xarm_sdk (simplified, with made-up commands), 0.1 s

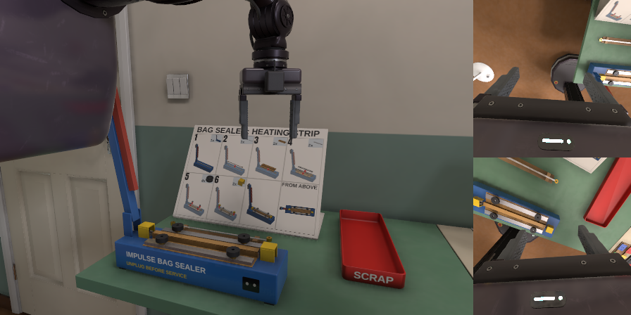R 446 -209 281, 0 0 -100, 45 -89 0, 87. L 494 288 347, 0 0 -100, 0 -100 0, 110. Base. Camera -130 -348 341, 92 33 -18, 34 -94 0
right.set_servo_cartesian([445.8, -208.8, 280.8, 179.9, 0.1, 27.0])
right.set_gripper_position(672)
left.set_servo_cartesian([494.3, 288.3, 347.2, 180.0, 0.1, 0.0])
left.set_gripper_position(850)
base.move(0.0, 0.0, 0.0)

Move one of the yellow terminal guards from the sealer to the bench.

right.set_servo_cartesian([435.1, -211.0, 269.2, 179.9, 0.2, 34.5])
right.set_gripper_position(634)
left.set_servo_cartesian([494.1, 288.6, 347.1, 180.0, 0.1, 0.0])
base.move(0.2, 0.0, 0.0)
